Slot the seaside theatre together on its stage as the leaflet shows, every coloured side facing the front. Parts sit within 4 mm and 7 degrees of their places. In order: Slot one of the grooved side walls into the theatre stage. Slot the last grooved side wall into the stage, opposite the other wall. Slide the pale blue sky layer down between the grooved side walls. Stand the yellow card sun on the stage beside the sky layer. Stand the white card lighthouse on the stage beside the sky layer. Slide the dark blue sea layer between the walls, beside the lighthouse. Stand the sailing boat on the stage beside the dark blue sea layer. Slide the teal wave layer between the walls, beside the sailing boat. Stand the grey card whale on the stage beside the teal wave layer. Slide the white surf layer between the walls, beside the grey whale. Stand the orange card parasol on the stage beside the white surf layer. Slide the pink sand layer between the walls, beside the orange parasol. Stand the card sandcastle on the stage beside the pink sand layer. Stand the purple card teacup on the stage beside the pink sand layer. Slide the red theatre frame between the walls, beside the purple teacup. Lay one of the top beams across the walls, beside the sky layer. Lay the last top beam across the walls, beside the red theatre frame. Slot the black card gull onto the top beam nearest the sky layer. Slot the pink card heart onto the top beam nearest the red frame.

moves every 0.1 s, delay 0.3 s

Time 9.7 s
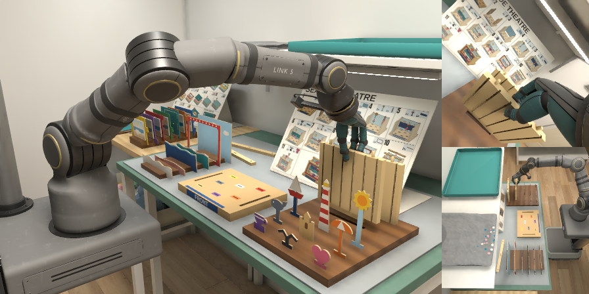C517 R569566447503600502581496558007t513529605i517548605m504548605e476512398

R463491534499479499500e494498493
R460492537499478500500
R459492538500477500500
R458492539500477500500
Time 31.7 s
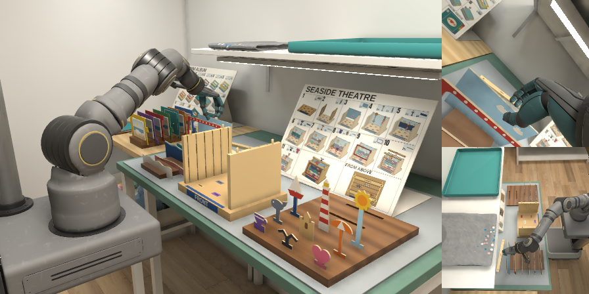C517 R491570576511599507582487556022t512522605i517557605m503557605e461522477

hold
hold
hold
hold
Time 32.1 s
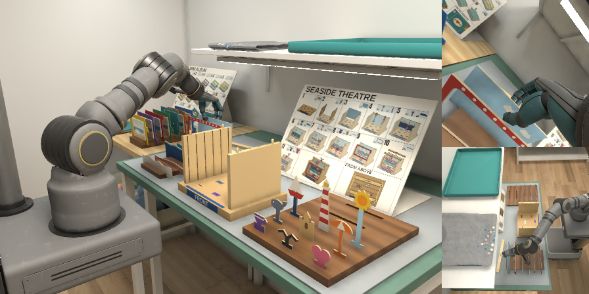C517 R490574577511599508580486558022t512522605i517557605m503557605e461524478

hold
R501498498
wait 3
Rt501507500i500494500m500494500
Rt502514499i501492500m500490500
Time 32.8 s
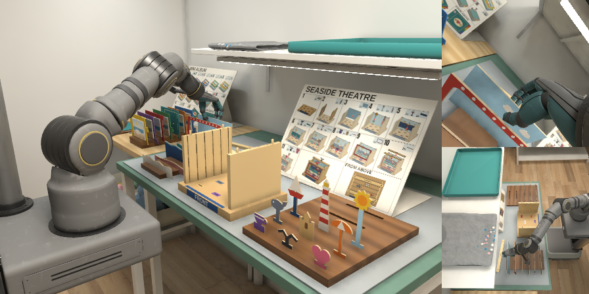C517 R490574577511599508580486558022t512522605i517557605m503557605e461523477

Ri501492500
Ri500493500
hold
Rt500503499m501498500
Rt500505498i500496499m501497500
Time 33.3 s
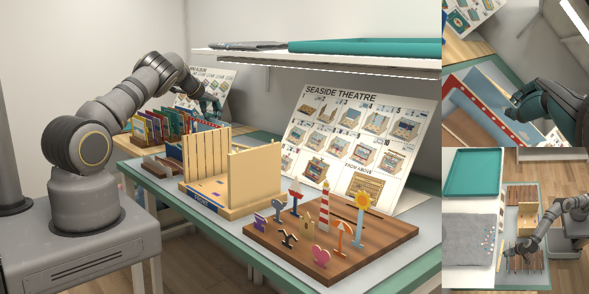C517 R490574577511599508580486558004t514532604i518550605m503549605e461523477

Rt499507498i500495499m501496500
Rt499508497i500494498m500496499
Rt499509496i499493497
Rt499510496m499496497
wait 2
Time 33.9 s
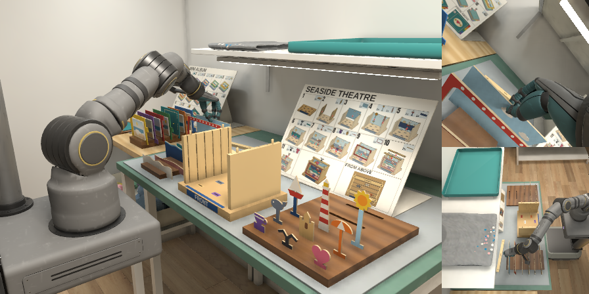C517 R490574577511599508580486558000t513535604i518546606m504546606e461523477

R500498499
R499496499
R499493498
R500490499
R501488499
R501487499
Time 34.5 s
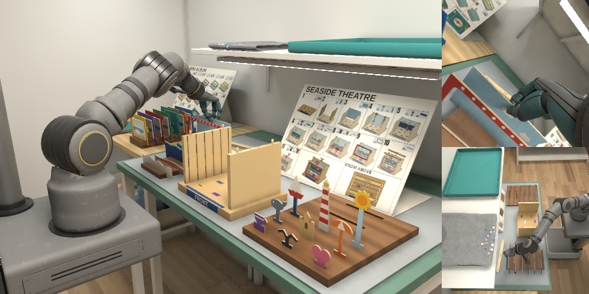C517 R490573577511599508580486558000t513535604i517546605m503546605e461523477

R500490499
hold
hold
hold
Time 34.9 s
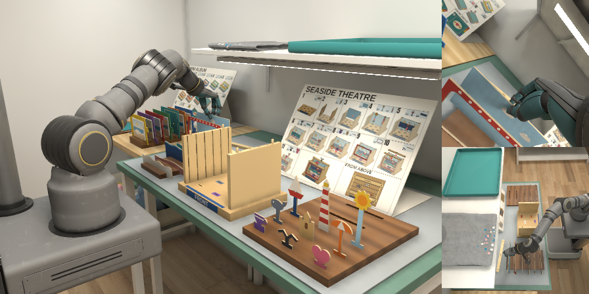C517 R490570577511599508580486558000t513535604i517546605m503546605e461522477

R506492491
R513485481e513485482
R521476468e519475470
R528471459
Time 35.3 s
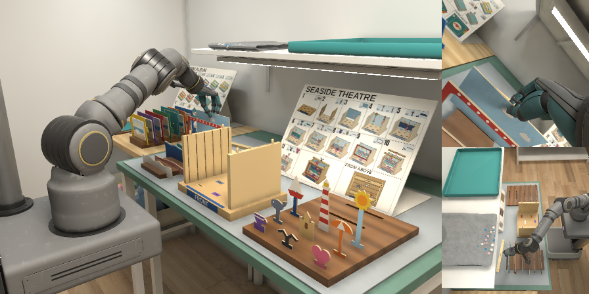C517 R490569577511599508580486558000t513535604i517546605m503546605e460522477

R531466454
R533464451499500500500
R533462450
R533461450
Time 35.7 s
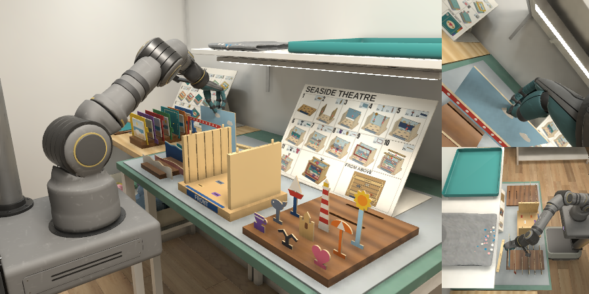C517 R496562568511599508580486558000t513535604i517546605m503546605e466514468

R531460449499500500500e501477457
R529460448e498479457
R525461446e493480456
R522464443499500500500e486480456
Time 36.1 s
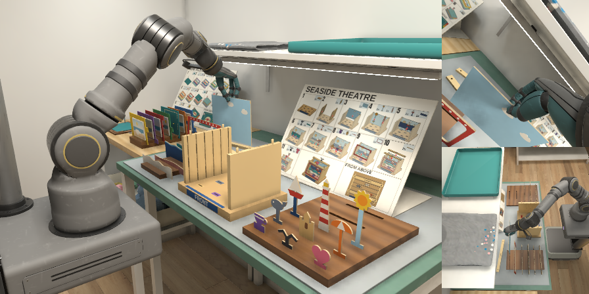C517 R507550551512599508580486558000t513535604i517546605m503546605e468503452

R516469440498499499500e479480455
R512475439e474481456
R507483442e472484460
R503491449499500500500e474489465
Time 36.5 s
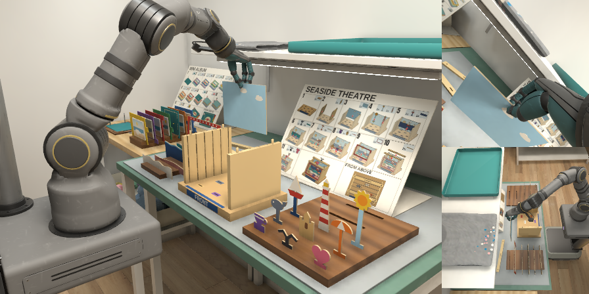C517 R516536532512599508580486558000t512535604i517546605m503546605e466496437

R501500461e481494473
R500506472499500500500
R500510484
R500511492
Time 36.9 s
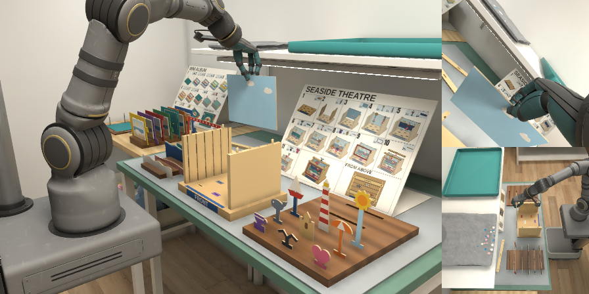C517 R518530512513599507579485559000t512535604i517546605m503546605e456490422

R500508498
hold
R501501500
hold
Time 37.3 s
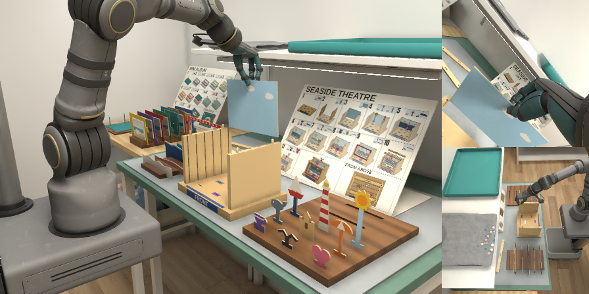C517 R518533505514599506579486559000t512535604i517546605m503546605e453489417

hold
hold
hold
hold
